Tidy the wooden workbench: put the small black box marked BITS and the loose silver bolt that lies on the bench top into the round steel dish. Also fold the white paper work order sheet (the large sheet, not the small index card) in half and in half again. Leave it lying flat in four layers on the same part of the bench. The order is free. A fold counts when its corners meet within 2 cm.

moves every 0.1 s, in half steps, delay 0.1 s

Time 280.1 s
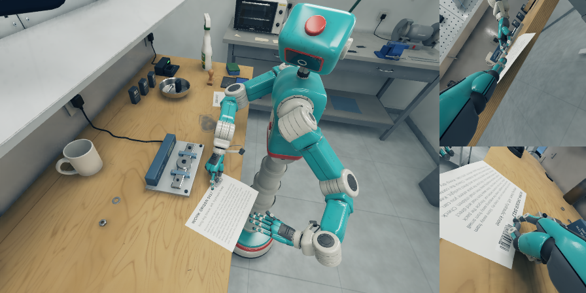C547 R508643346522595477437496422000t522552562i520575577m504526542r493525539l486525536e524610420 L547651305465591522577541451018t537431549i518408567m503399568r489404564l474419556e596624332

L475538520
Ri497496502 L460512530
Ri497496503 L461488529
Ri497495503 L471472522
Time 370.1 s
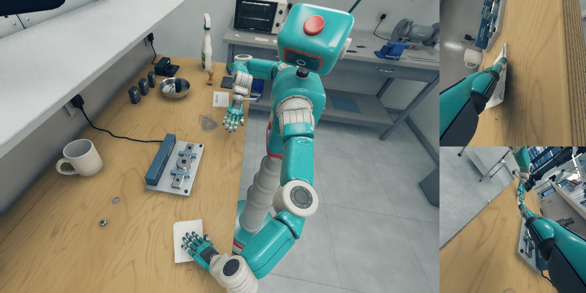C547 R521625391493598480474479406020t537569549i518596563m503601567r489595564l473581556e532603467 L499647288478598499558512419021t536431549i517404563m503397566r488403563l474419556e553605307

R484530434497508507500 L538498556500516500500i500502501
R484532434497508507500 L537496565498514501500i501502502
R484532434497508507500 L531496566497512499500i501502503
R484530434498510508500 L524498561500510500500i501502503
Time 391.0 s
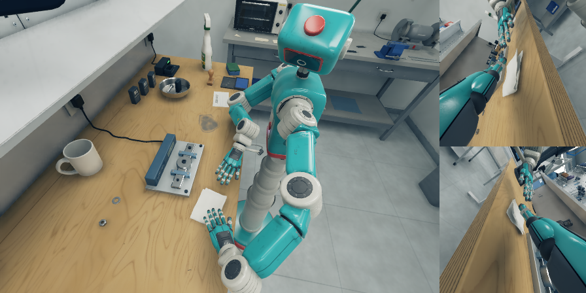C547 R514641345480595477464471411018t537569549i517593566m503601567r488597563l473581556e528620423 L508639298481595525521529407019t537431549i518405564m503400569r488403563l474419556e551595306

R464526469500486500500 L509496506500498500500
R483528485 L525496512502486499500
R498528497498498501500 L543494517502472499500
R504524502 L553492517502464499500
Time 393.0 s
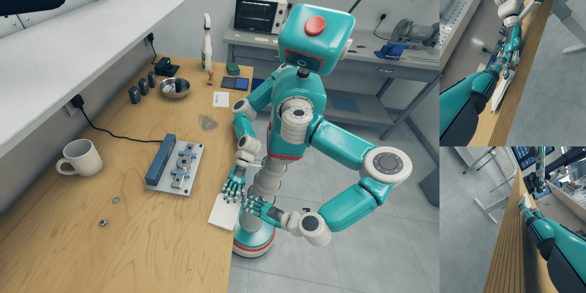C547 R521649339481595476469471409021t537569549i519596560m502602566r488597563l473581556e533625417 L538640313472595514571530436019t537431549i518405564m503400569r488403563l474419556e597585318

Rm501497504
hold
Rm501496504 L500500500
Ri499498502m502497503
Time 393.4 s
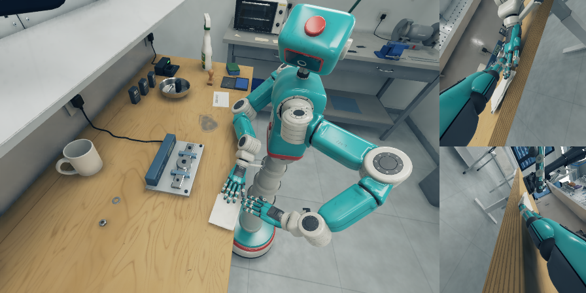C547 R521649339481595475470470409020t537569549i518596563m502602567r488597563l473581556e533625418 L538640313472595514571530436019t537431549i518405564m503400569r488403563l474419556e597585318

L500500500
Rm502496504
Ri499498502
hold
Ri499498503 L502504503
Rm502496504 L502516506
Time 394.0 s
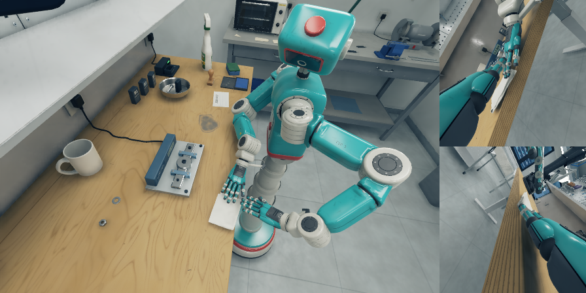C547 R521649339481595475470470410020t537569549i518595563m502601567r488597563l473581556e533625418 L538641313472595514571530436019t537431549i518405564m503400569r488403563l474419556e596586318

L501526509
L501528509
Rm502496504 L503526508
L503522505
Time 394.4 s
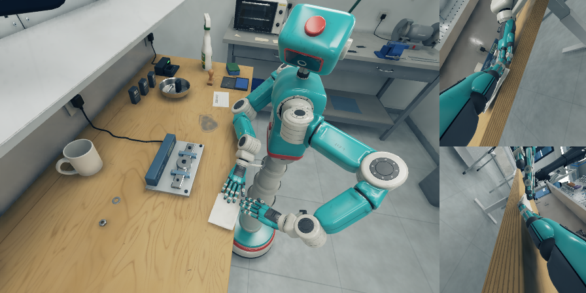C547 R521649339481595475470470410020t537569549i518595564m502601567r488597563l473581556e533625418 L537646314472595514571530436019t537431549i518405564m503400569r488403563l474419556e596589317

L501518502
L501516502
Rm502497504 L501512502
Lm500498497
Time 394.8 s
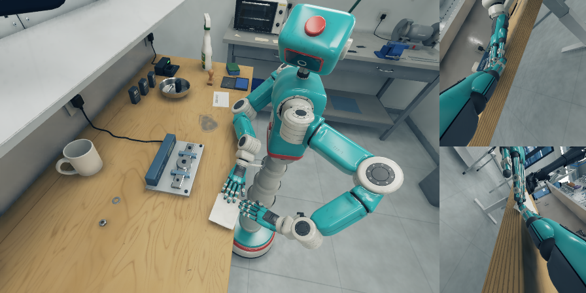C547 R521649339481595475470470410020t537569549i518595563m503601567r488597563l473581556e533625418 L537650314472595514571530436019t537431549i518405564m503399568r488403563l474419556e595592316

L503502501
Lm500499498
Ri499497502m502496504 Lm500499497
L502500503m500499497
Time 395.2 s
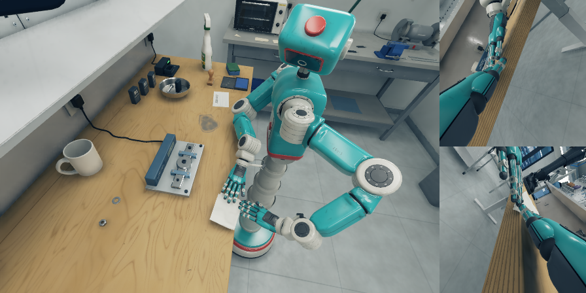C547 R521649339481595475470470410020t537569549i518595563m503601567r488597563l473581556e533625418 L538650314472595514571530436020t537431549i518405564m503398567r488403563l474419556e595592316

Lm500499497
Ri499497502 Lm500499497
Ri499496503 Lm500499496
Ri499496504 L504502502m500498496
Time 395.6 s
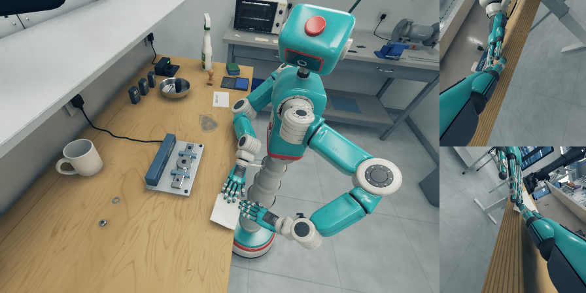C547 R521649339481595475470470410019t537569549i517594563m503601567r488597563l473581556e533625418 L538651314472595514571530436020t537431549i518405564m503398566r488403563l474419556e595592316

L506506501m500499496r500501500
Ri500497504 L506508501m500501501r500501500
Ri500496505 L504506502m500501502
Rm501497504 L501504502m500502504r500502501
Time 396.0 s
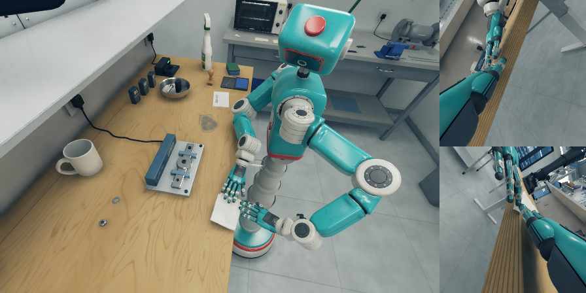C547 R521649339481595475470470410019t537569549i517594564m504601567r488597563l473581556e533625418 L538652314472595514571530436021t537431549i518405564m503396562r488402562l474419556e595593317

Ri500497504m500497504 Lr501501500
Ri500498503 Lm501503505r501501500
L501500502m501504505r501500499
Rm499497503 Lm501504506r501500498
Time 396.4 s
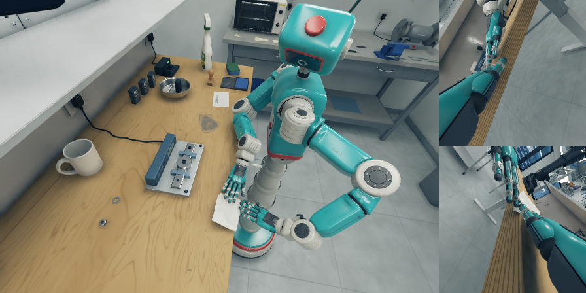C547 R522649339481595475470470410019t537569549i517594564m504601568r488597563l473581556e533625418 L538652314472595514571530436021t537431549i518405564m503397565r488403562l474419556e595593316

Rm499497502 Lr500499497
Rm499497502 Lm500503504r500499496
Rm499496503 L501492502r500498496
Ri501498502m499497502 L503480501r500498496
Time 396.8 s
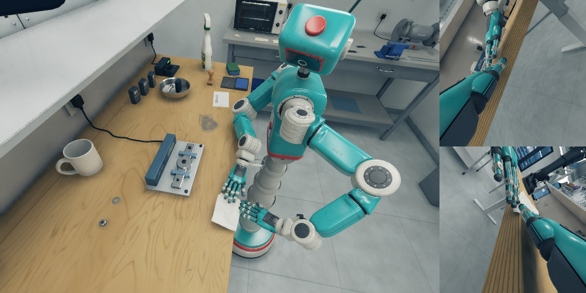C547 R522649339481595475470470410019t537569549i517594565m504601568r488597563l473581556e533625418 L538652314472595514571530436019t537431549i518405564m504400569r489402562l474419556e595593316

Rm499497502 L502470496m499502502r500498496
Rm499497501 L501464494m499502501r499500500
L500460490m499500499r500501501e501472502
Rm498499498 L499456488m500497496
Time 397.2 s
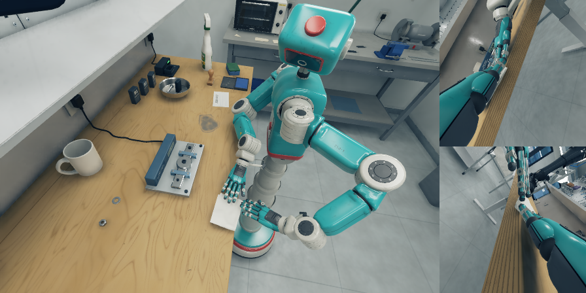C547 R521649339481595475470470410019t537569549i517594564m504601568r488597563l473581556e533625418 L538646313472595514571530436018t537431549i518405564m503402571r488402562l474419556e596590317

Ri501498502 L500466490
Rm499500499
Rm499502499 Lr500499498
Ri501497503m500501501
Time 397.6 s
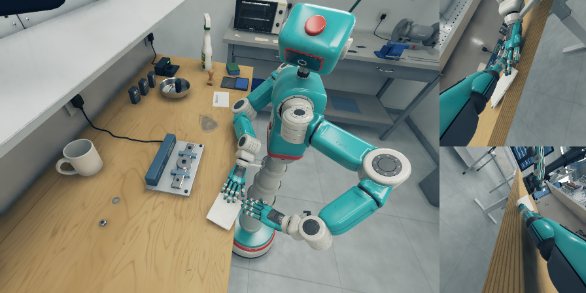C547 R521649339481595475470470410020t537569549i518595563m502601565r488597563l473581556e533625418 L538640311473595514571530436019t537431549i518405564m503399567r489405565l474419556e596586317

Rm501502500
Rm501499502 Lr500499499
R503490501
R504476502i501496504 L501498502
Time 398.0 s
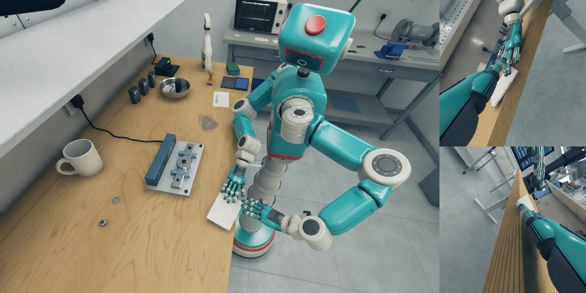C547 R521649339481595476469471409019t537569549i518594564m503601567r488597563l473581556e533624417 L538640311473595514571530436019t537431549i518405564m503399567r489404565l474419556e596586317

R502464503 L488498496500502500500r499498498
R503458508i500501499 L475498488500506500500
R510464529i499502498 L466498482500508500500
R517474554 L466496482498510501500r500499499e467524476
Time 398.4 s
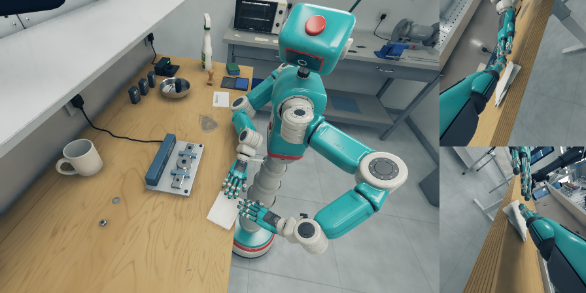C547 R522641341481595476470471409018t537569549i518593565m503601567r488597563l473581556e531622419 L533640308473595515569530434019t537431549i518405564m503399567r488403564l474419556e592587314

R521480570i499502499 L467496484498510501500e465528478
R521484570 L467496484500510500500e464532479
R515490548 L466498482500510500500e462528480
L468498481500508500500e461526485
